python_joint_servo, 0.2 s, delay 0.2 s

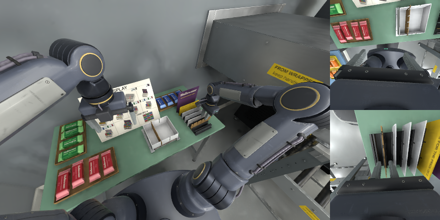R joints 53 20 39 102 -36 62 -100, 403 -390 968, 0 0 -100, 98 19 0, 22. L joints -37 5 8 92 -15 97 45, 300 81 1211, 0 0 -100, 0 -100 0, 110. Torso joints 522. Base. Camera 47 -22 1533, 64 -18 -75, -27 -96 0
right.servo_j([0.929, 0.342, 0.684, 1.787, -0.635, 1.075, -1.742])
right.gripper.move(0.022)
left.servo_j([-0.652, 0.080, 0.139, 1.614, -0.256, 1.699, 0.791])
left.gripper.move(0.110)
torso.move(0.522)
base.move(0.000, 0.000, 0.000)

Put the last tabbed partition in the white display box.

right.servo_j([0.938, 0.419, 0.674, 1.822, -0.720, 0.999, -1.680])
left.servo_j([-0.653, 0.080, 0.139, 1.613, -0.256, 1.701, 0.792])
